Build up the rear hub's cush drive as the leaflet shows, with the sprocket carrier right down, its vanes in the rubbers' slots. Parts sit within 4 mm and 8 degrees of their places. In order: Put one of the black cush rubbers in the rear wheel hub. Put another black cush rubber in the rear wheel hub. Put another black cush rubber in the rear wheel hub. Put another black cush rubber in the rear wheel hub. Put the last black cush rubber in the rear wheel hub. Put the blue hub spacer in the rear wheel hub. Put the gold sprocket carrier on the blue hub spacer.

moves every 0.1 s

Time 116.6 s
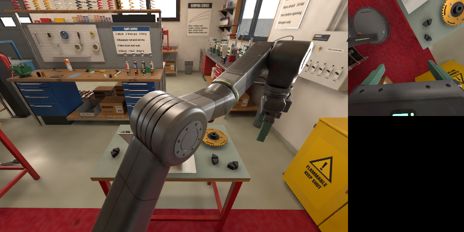C532 R575574345500600500546500589110e497536297 E438532

R498500499
B500499498
B501497491
B502495482
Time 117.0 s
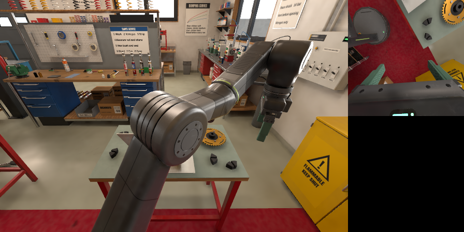C532 R575574345500600500546500589110e497536297 E438532

B503492473
B504489465
B505487457
R498501500 B506485449
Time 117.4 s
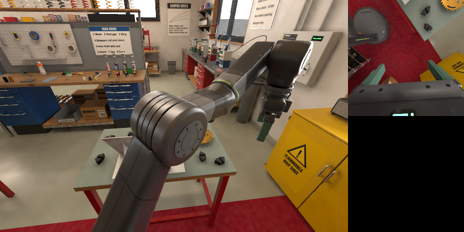C532 R575574345500600500546500589110e496536297 E438532

B506483442
B506481436
B507479432
B507478428
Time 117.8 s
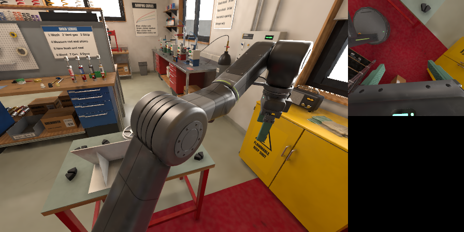C532 R575574345500600500546500589110e496536297 E438532

B507477424
B508476421
B508476420
B508476421
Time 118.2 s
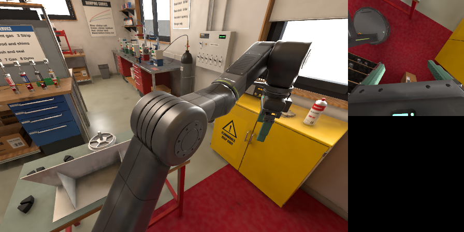C532 R575574345500600500546500589110e496536297 E438532

B508476422
B508476423
B507477425
B507479429
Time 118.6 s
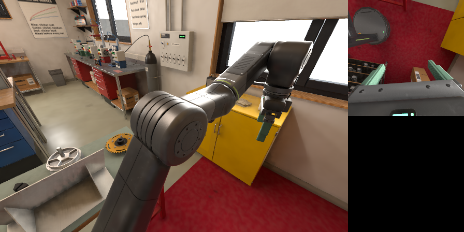C532 R575574345499600500546500589110e496536297 E438532

B506480434
B506482440
B506484446
B505486453
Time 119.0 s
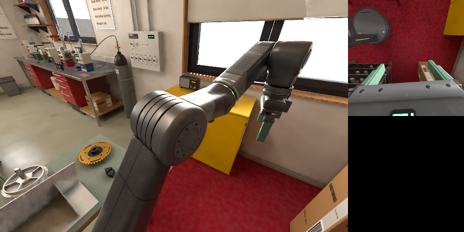C532 R575574345499600500546500589110e496536297 E438532

B504488461
B503491470
B503493478
B502496486
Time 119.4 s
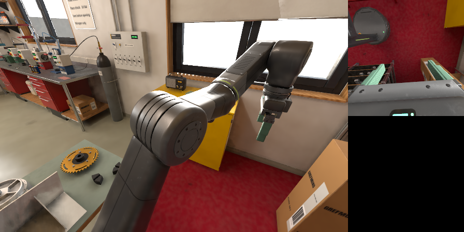C532 R574574345499600500546500589110e497536297 E438532

hold
hold
hold
hold
E503501
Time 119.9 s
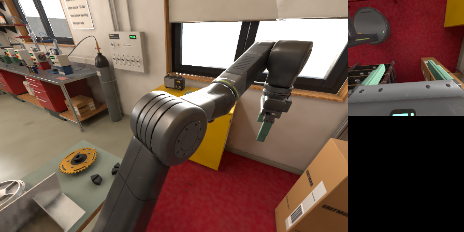C532 R575574345500600500546500589110e497536297 E438532

E519504
E547510
E580517
E610523
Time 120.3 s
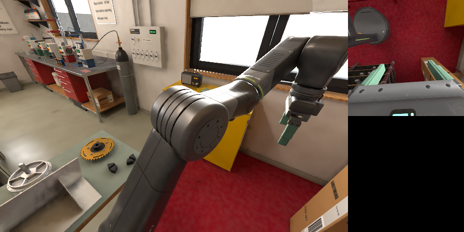C534 R593573331500600500561500580110e509535297 E447534

E631528
E641530
E637529
E620525
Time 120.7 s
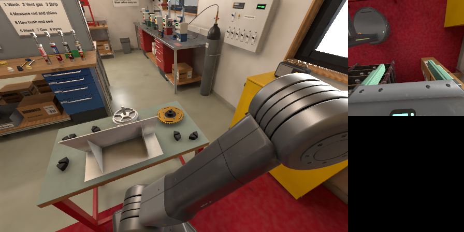C541 R636570263500600500595500532110e547532281 E481541

E591519
E556512
hold
hold
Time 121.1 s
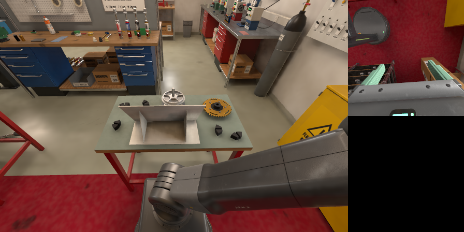C545 R640569220500600500600500501110e561531265 E499545

hold
hold
hold
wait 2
B500504500
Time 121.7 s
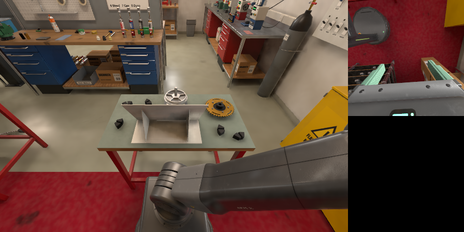C545 R640569218500600500600500500110e561531264 E500545

B500511500
B500520500
B500529500
B500536500
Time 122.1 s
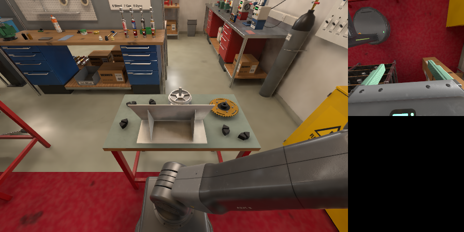C545 R639569218500600500600500500110e562531265 E500545

B500543500
B500550500
B500555500
B500560500
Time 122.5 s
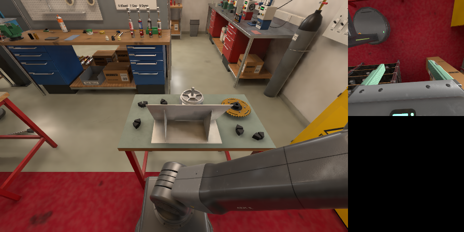C545 R639569218500600500600500500110e564531264 E500545

B500564500
B500566500
B500568500
B500569500
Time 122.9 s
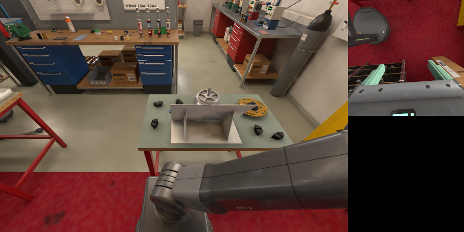C545 R640569218500600500600500500110e565531264 E500545

B500568500
B500566500
B500564500
B500560500
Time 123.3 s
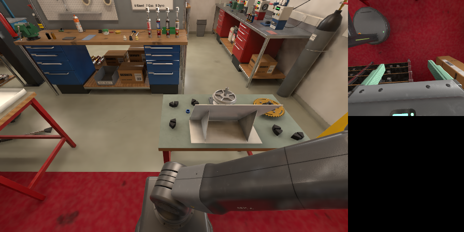C545 R640569218500600500600500500110e565531264 E500545

B500555500
B500550500
B500544500
B500536500
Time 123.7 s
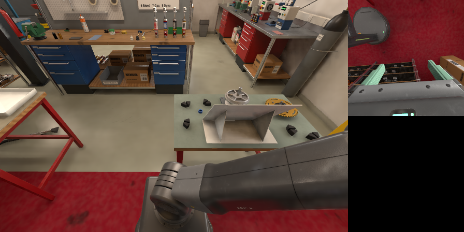C545 R640569218500600500600500500110e564531264 E500545

B500528500
B500520500
B500512500
B500505499
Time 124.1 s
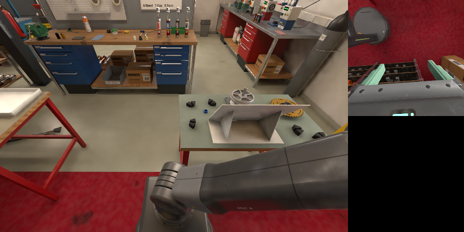C545 R640569218500600500600500500110e562531264 E500545

B500503495
B500506489
B500511483
B501516476
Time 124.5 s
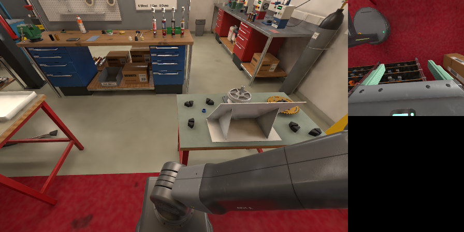C545 R639569218500600500600500500110e562531265 E500545

B501520469
B501523463
B501527457
B501530451
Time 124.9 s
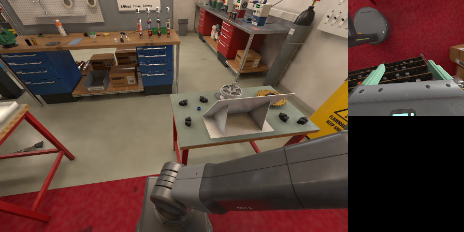C545 R639569218500600500600500500110e563531266 E500545

B501534446
B502537442
B503540437
B503542432
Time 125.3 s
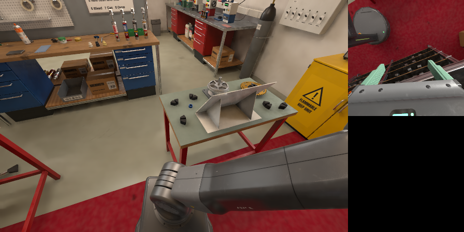C545 R639569218500600500600500500110e563531266 E500545

B503545429
B503547426
B503548423
B504549420
